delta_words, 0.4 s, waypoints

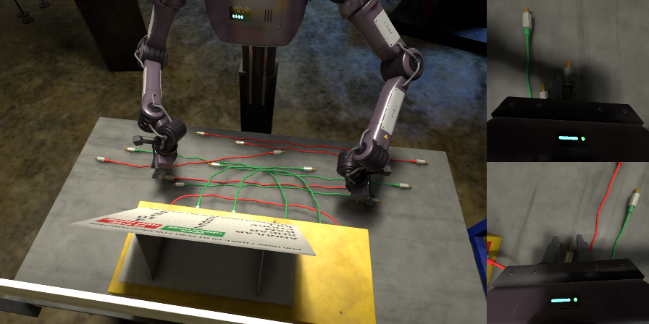R -319 884 541, -46 88 -12, -26 -1 97, 31. L 416 928 450, 55 82 -14, -25 0 -97, 16. Base. Camera 956, -1 84 54, 100 1 0

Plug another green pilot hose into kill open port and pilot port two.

R left 3 down 5 near 3 cw 1 tipleft 1 L left 108 away 14 tipaway 0 close 16
